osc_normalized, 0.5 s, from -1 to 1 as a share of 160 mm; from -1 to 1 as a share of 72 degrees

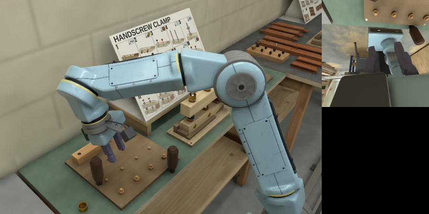R 441 216 160, -26 -11 -96, 33 -94 2, 36. Base. Camera 16 533 665, 53 -63 -57, -76 -65 0

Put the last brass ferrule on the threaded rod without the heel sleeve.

[0.100, 0.484, -0.345, -0.043, 0.118, 0.087, 0.00, 0.000, 0.000, 0.000]
